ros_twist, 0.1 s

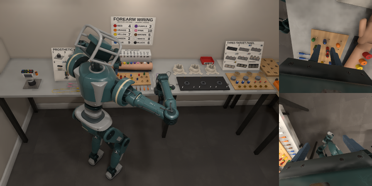R 290 -343 1023, 0 0 -100, -71 -70 0, 110. L 437 191 911, 0 0 -100, 79 61 0, 32. Base. Camera -681 -781 2120, 60 38 -71, 58 -81 6

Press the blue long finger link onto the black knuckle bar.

right_twist: {linear: {x: 0.000, y: 0.000, z: 0.000}, angular: {x: 0.00, y: 0.00, z: 0.00}}
right_gripper: {position: 0.110}
left_twist: {linear: {x: 0.000, y: 0.000, z: 0.000}, angular: {x: 0.00, y: 0.00, z: 0.00}}
left_gripper: {position: 0.032}
cmd_vel: {linear: {x: 0.000, y: 0.000}, angular: {z: 0.00}}
